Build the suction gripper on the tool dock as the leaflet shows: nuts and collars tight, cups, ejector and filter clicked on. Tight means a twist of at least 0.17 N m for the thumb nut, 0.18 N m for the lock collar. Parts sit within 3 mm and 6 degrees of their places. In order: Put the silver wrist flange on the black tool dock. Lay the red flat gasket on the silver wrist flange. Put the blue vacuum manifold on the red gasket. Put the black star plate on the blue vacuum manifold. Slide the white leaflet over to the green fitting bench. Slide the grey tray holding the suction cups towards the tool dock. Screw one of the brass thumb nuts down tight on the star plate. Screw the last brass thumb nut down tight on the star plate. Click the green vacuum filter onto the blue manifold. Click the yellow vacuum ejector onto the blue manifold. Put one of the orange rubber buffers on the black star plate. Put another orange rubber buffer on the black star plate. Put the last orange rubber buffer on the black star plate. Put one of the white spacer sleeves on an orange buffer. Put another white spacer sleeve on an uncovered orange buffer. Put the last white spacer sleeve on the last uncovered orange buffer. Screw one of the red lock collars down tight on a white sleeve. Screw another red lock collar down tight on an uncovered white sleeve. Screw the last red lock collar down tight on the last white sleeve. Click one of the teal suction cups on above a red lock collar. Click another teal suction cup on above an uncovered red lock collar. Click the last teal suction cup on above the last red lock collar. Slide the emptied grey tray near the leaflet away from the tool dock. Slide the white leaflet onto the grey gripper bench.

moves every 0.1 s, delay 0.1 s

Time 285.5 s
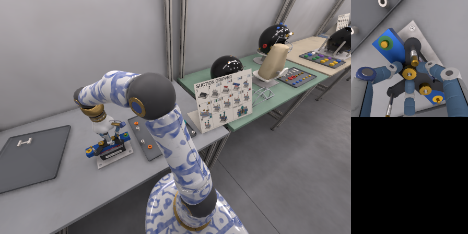C547 R421640343499600501449500414028t500477647i519511646m481511646e487547306 E470547

R500500500500468500500t500505500i497497500m503498500
R499500500500488500500t500501499i497497500
R498500499500499500500t500501499i501500500m504498500
R498501500500506501500m504497500
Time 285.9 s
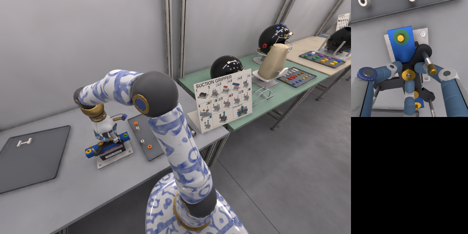C547 R421640343499600500486500401027t500476648i516509646m481511647e488547308 E470547

R498501500500525501500m504497500
R500500500500545500500m504497500
R500500500500554500500m504497500
R500500501500556500500m505497500
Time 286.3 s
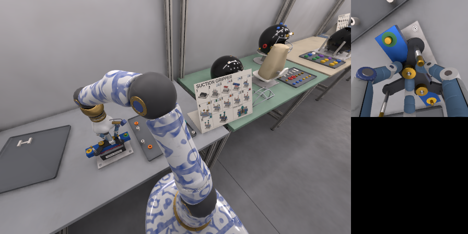C547 R421640343499600501435500424024t500478647i518510646m485509647e487547306 E470547

R500501500500555500500m505497500
R501501500500551499500m506497499
R501501499499532499500m506496499
R501502500499511500500t500501500m502498499
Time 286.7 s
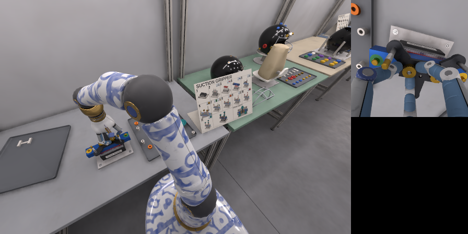C547 R422640343500600502402500480022t500478647i518510646m488508647e486546303 E470547

R501502499t500505498i495497498m507495496
Rt500509496i489494495m512493493
Rt500511495i486492493m515491491
hold
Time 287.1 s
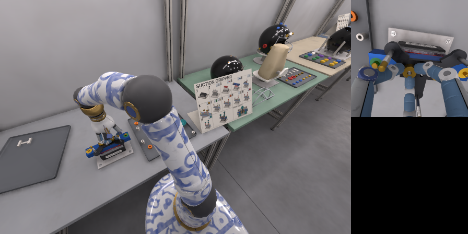C547 R422640343500600501401500485014t500483645i514508645m490506646e486546303 E470547

R501500499500500500500t500504499i493496497m510494494
R501500499500501500500t500500501i499499499m503499498
R501500499500501500500t500498500i501500500m499501500
R501500499500501500500t500497500i502501500m498501500
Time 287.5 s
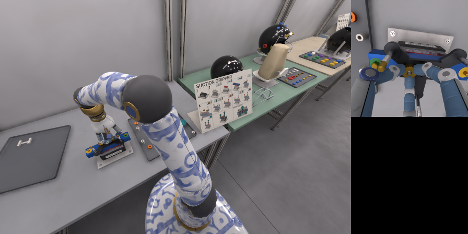C547 R422640343500600501401500486013t500484645i513508644m489506646e486546303 E470547

R500500499500496500500t500497500i503501500m498501500
R500500500500477500500m498501499
R500500500500456500500m498501500
R501500500500446500500i501500501m497502500
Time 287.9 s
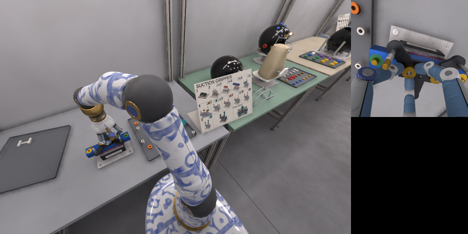C547 R422640343499600501407500464020t500481645i516509644m486508646e486546304 E470547

R500499500500445500500m498501500
R500499500500445500500
R500500500500449500500t500499501i500500501m502499500
R500500500500468500500t500501502i498499501m504498500
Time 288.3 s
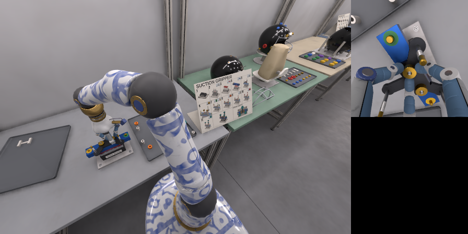C547 R421640344499600500464500407022t500480645i517510645m484509646e488547307 E470547

R500500500500488500500
R501500500t500503501i501500500m500501500
R501500500500505500500t500505500m499501500
R501500500500524500500t500506500
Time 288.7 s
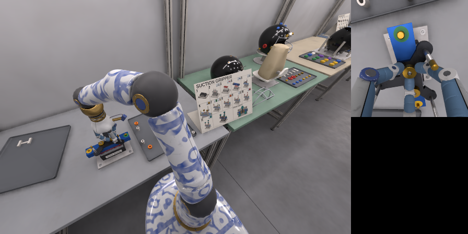C547 R421640344499600500480500402020t500482647i517510646m485509647e488547308 E470547

R500500500500544500500t500506500
R500500499500553500500t500504498i495497498m506496497
R499500500500554500500t500507496i489494496m512493495
R499500499500555500500t500510494i485492493m516491492
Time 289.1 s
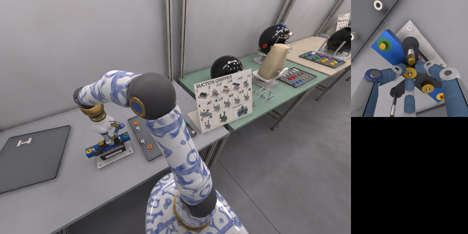C547 R422640344499600501426500433017t500486647i517509646m486509646e487547306 E470547

R500500500500552500500t500508496i489495495m510494495
R500500500500532500500t500503499i497499499m502499499
R500499500500511500500t500499500i501501500m498501500
Rt500499500i502502500m498502500
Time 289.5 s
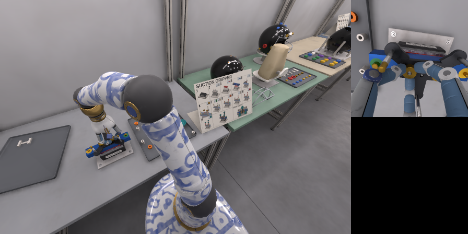C547 R422640343500600501401500486016t500485647i517508646m487508646e486546303 E470547

R500500500500496500500t500498500i502502500m497502500
R501500500500477500500t500498500i502502500m497502500
R501500500500456500500t500494500i504503500m496502500e502500502
R500500500500447500500t500494500i502502500
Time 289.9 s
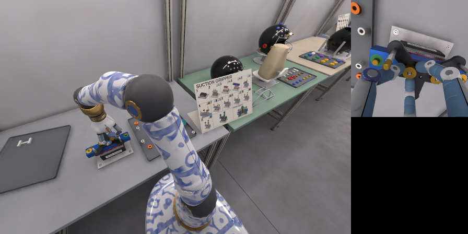C547 R422640343500600501411500455024t500482647i520511646m483510646e486546304 E470547

R499500499500445500500i500501500
R500500500500445500500
R501500500500449500500t500504500m502499501
R501500500500468500500t500506500i497498501m503497501
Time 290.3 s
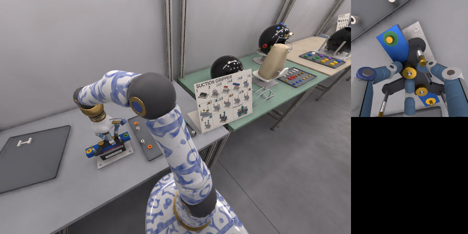C547 R421640344499600501471500404029t500478647i520512646m481511646e488547307 E470547

R500500499500487500500t500501500m504497500
R500500500500498500500i496498501m505497500
R500500500500505500500i495497500m506497500
R500500500500524500500i495497500
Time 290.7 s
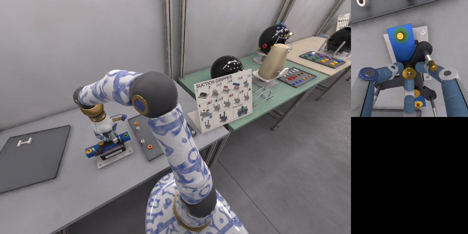C547 R421640344499600500482500402023t500479647i517510647m485509647e488547307 E470547

R500500500500544500500i494497499m506496499
R501501501500553500500i494497499m507496499
R501501501500555500500t500502500i497499499m503498499
R501501501500555500500t500506498i493496497m508495496
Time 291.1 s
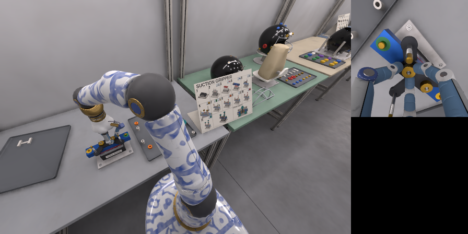C547 R421639343499600501426500433018t500479647i513508647m488508648e487546305 E470547

R501502501500551500500t500508497i491495495m510493494
R501501501500533500500t500504498i494497496m506495495
R501501501499512500500t500498500i502502499m497499498
Rt500494501i507505500m491502499
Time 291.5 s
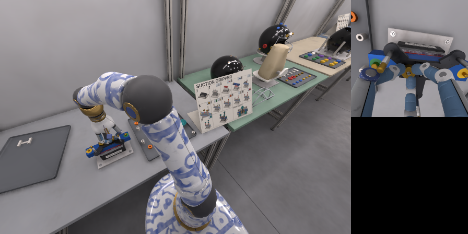C547 R422640343500600502401500486013t500483645i512506646m490509647e486546303 E470547

R501500501500496500500t500494501i508505501m491502500
R500500500500476500500i507504501m492502500
R500500500500456500500i503502501m496501501
R500500500500447500500m499501500
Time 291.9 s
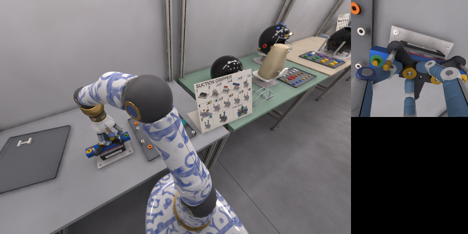C547 R422640343500600501407500464029t500477646i519511646m480511646e486546304 E470547

R500500500500445500500
R500500499500445500500
R500499499500449500500t500502500i497498500m502499500
R501499500500467500500t500505500i496497500m504498500
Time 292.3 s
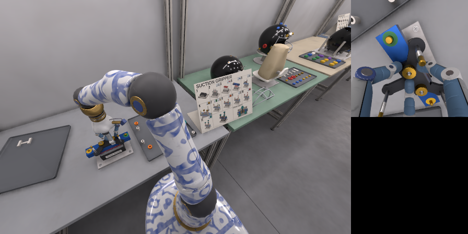C547 R421640343499600500472500404029t500477646i519511647m481511646e488547307 E470547

R500500500500488500500i495497500
R500500500t500505500i495497500m504498500
R500500500500504500500t500500501i495497500m504498500
R500500500500524500500t500499500i497498500m504497500
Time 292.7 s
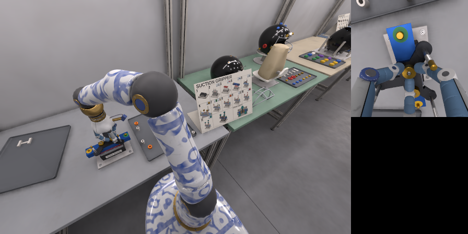C547 R421640343499600500482500402020t500482647i515509647m484509647e488547308 E470547

R500500500500544500500t500504498i494497497m505497498
R500500500500553500500t500510496i489494494m510494495
R500500501500556500500t500513495i486492492m513492492
R500499500500555500500
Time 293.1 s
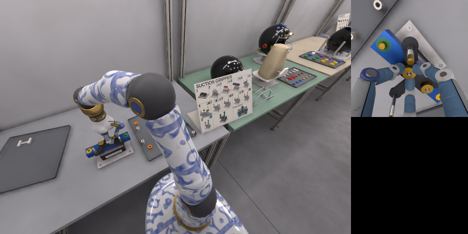C547 R422640343499600501426500433015t500483646i512506646m487509646e487547306 E470547

R500499500500550500500
R500499500500532500500i487494493m511490493
hold
Rt500509496i488496494m508491494
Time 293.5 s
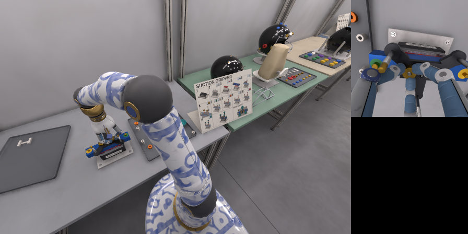C547 R422640343500600501401500486014t500484646i512506646m488509646e486546303 E470547

Rt500507497i490497496m506492496
Rt500506498i493498497m505494497
Rt500502499i498499499m502498499
Rt500500499i501499500m500501500
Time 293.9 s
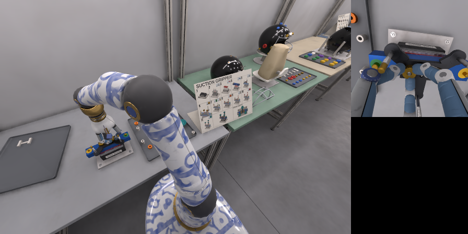C547 R422640343500600501401500486016t500483647i513507647m487509646e486546303 E470547

Rt500499500i501500500
Rt500498500i501500500m499501500
Rt500498500i502501500m498501500
Rt500494499i506504499m495502499
Rt500495500i507504500m494502500
Rt500497500
Ri503502500
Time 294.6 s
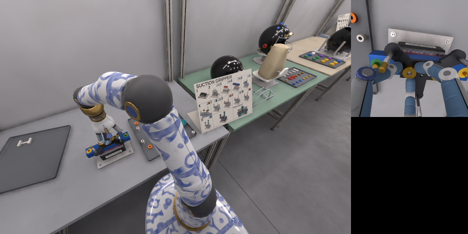C547 R422640343500600501401500486027t500477646i518510646m483512646e486546303 E470547

Rm498500500
hold
hold
R500500500500478500500
R500500500500456500500
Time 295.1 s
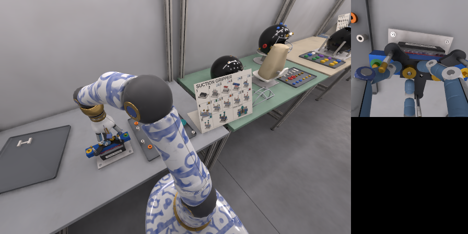C547 R422640343500600501402500481032t500476647i521511646m479512646e486546303 E470547

R501500501500450500500
R500500500500451500500
R500500500500455500500
R500500500500465500500
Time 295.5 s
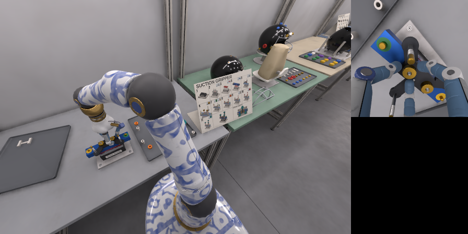C547 R421640343499600501440500420032t500476647i521512646m479512646e487547306 E470547

R501500500500480500500
R501500500500493500500
hold
hold
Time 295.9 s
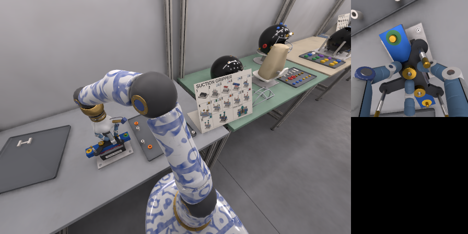C547 R421640344499600500463500407032t500476647i521512646m479512646e488547307 E470547

Rt500503500i498499500m502499500
Rt500505500i496498500m504498500
Rt500505500
Rt500505500i496498500m504498500
Rt500505500i496498500m504498500
Rt500505500i496498500m504498500
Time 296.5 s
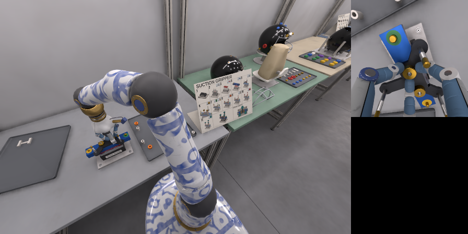C547 R421640344499600500463500407023t500482647i517510646m483510646e488547307 E470547

Rt500501500i496498500m500499500
Rt500501500i499500500m501499500
Rt500505498i495497497m506496497
Rt500509496i490495495m511494495
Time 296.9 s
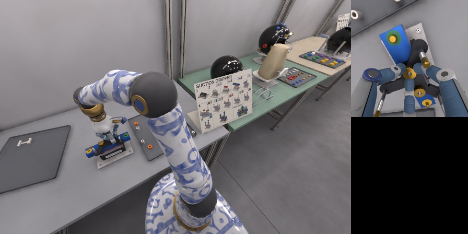C547 R421640344499600501463500407017t500484647i514508647m484509647e488547307 E470547

Rt500506497i493496496m508496496
R500499499500501500500i494497497
R500499499500505500500t500506497i493496496m508496496
R500499500500508500500t500507497i492496496
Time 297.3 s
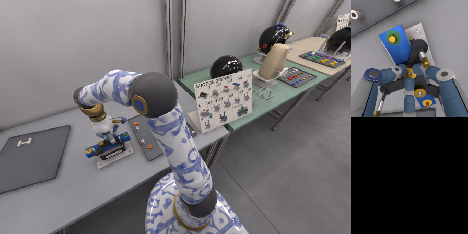C547 R421640343499600500460500409013t500486646i513507645m487508646e488547307 E470547

R500499500500506500500m508495496
hold
hold
R500499500500505500500
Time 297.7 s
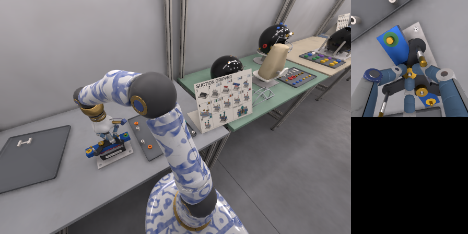C547 R421640344499600501455500411012t500487646i513506645m487508646e488547307 E470547

R500499500500509500500
R500499500500507501500
hold
hold
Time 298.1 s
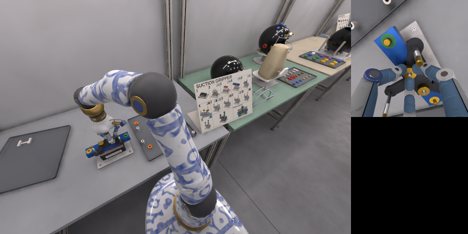C547 R421640344498600501447500415012t500487646i513506645m487508646e488547307 E470547

R500499500500515499500
R500499500500530499500
R500499500500539500500i490497496m508494496
R500499500500543500500t500508496i489496495m509493495
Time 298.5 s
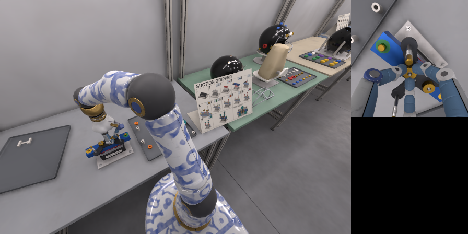C547 R422640344500600501424500434012t500487646i513506646m487508646e487547306 E470547

R500500500500541500500t500509495i487496493m510493494
R499500499500534500500i487495493m511492493
R499499500500519500500t500509495
R500499500500507500500
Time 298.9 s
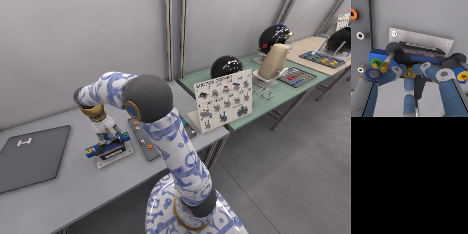C547 R422640343500600501401500483012t500487646i512506645m487507646e486546304 E470547

Rm511494494
hold
Rt500507497i491496496m509495496
Rt500502499i497499499m503498499
Rt500499500i501500500m499500500
Rt500499500i501501500m499500500
R500500500t500498500i501501500m499501500
Rt500498499i502501499m498501499
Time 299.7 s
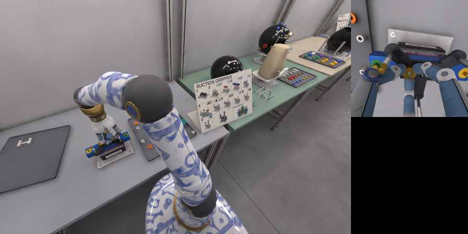C547 R422640343500600501401500486016t500485646i514507646m485508646e486546303 E470547

Rt500493500i505503500m495503500
Rt500493500i506504500m494504500
Rt500494501i505503501m496503501
Ri503502501
R500500500500497500500
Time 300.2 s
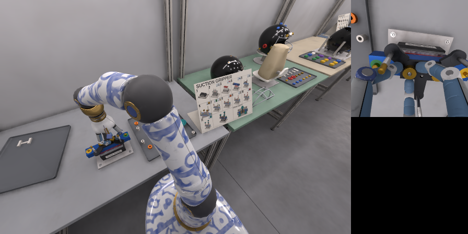C547 R422640343500600501401500486029t500477646i520511646m480511646e486546304 E470547

R500500500500480500500t500499500e499500499
R500500500500462500500
R500500499500454500500
R500500500500453500500
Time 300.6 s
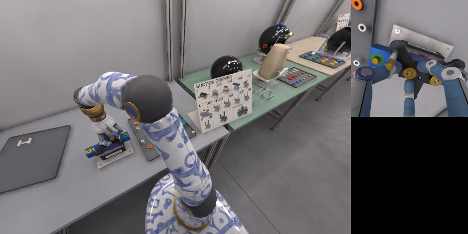C547 R422640343500600501410500457032t500476646i520511646m478512647e486546304 E470547

R500500499500453500500
R501500500500456500500
R501500500500473500500
hold
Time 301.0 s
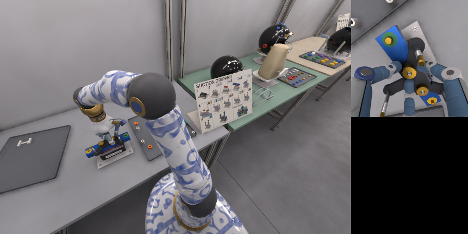C547 R421640343499600501458500409031t500476646i520511647m479511647e488547306 E470547

R500500500500498500500
Rt500502500i498499500m503499500
Rt500504500i496498500m505498500
Rt500504500m505497500
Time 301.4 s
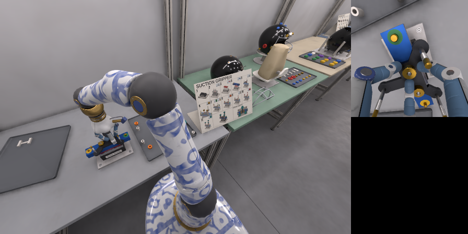C547 R421640343499600500466500406031t500476646i520511647m480512647e488547307 E470547

Rt500504500i496498500m505497500
Rt500504500i496498500m505497500
Rt500504500i496498500m505497500
R500500500500504500500t500505500i495497500m505497500
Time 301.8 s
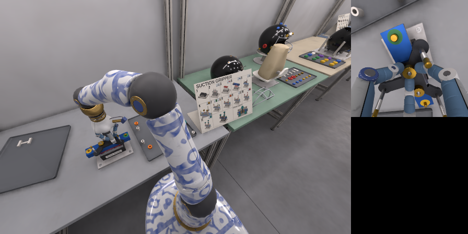C547 R421640343499600500466500406020t500482647i516509647m485509647e488547307 E470547

R500500500500520500500t500505500i495497500m501499499
R500501500500538500500t500501500i498499499m502499499
R500501500500546500500t500505498i493496497m508495496
R500501500500548500500t500509496i489494494m514491494
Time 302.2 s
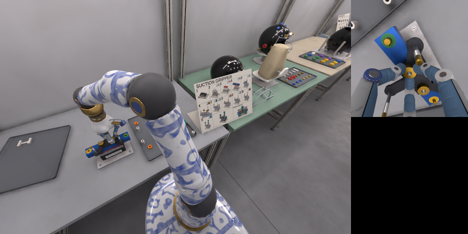C547 R421640344499600501440500420016t500484647i513507647m486509647e487547306 E470547

R500500501500548500500t500512494i485492491m517489490
R501500500500545500500t500508496i488495494m512493494
R500500500500528500500t500501499i496499498m504498498
Rt500497501i500501500m499502500
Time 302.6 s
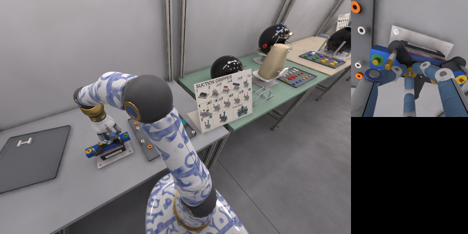C547 R422640343500600501402500478011t500488645i513505647m488507647e486546303 E470547

Rt500496501i501502500m498503500
Rt500496501i502503500m497503500
Rt500495501i503503500m496503500
Rt500493500i505504500m494503500
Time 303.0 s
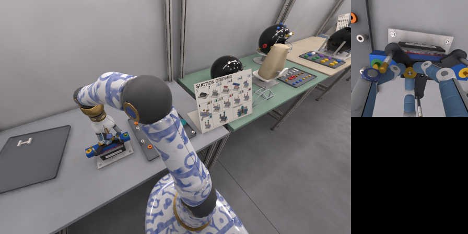C547 R422640343500600501401500486017t500484646i515507647m486509647e486546303 E470547

Rt500494500i505504500
Rm496502500
hold
R500500500500497500500
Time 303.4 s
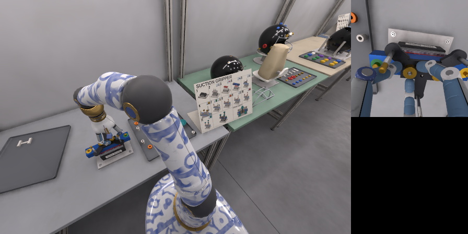C547 R422640343500600501401500486030t500477647i520511647m480511647e486546303 E470547

R500500500500480500500
R500500501500462500500
R500500500500455500500
R500500499500453500500m501500499
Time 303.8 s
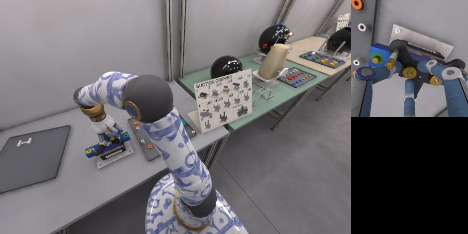C547 R422640344499600501410500457032t500476647i521512647m479512647e486546304 E470547

R500501499500452500500
R500500500500456500500
R500500500500472500500
hold
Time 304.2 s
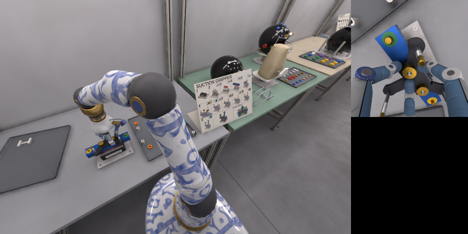C547 R421640344499600500463500407031t500476647i521512647m480512646e488547307 E470547

hold
Rt500503500i498498500m502499501
Rt500506500i496497500m503498501
Rm504498500
